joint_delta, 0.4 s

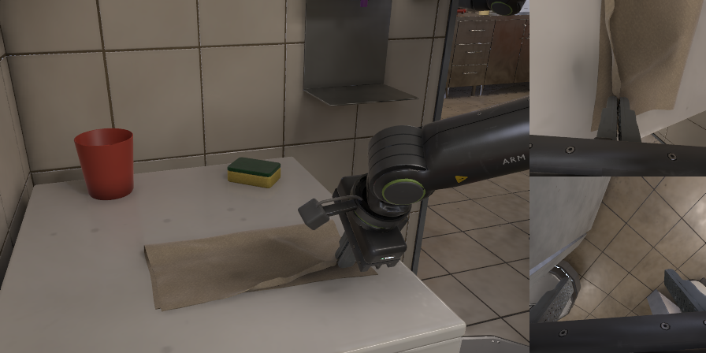R joints 22 56 57 52 -92 -21, 470 -640 124, 0 0 -100, 0 -100 0, 110. L joints -25 57 90 91 -51 20, 316 492 23, 36 -37 -86, 59 -62 52, 2. Torso joints 852. Camera 156 1046 386, 42 -82 -39, -89 -46 0

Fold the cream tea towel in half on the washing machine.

L504536506529495507498
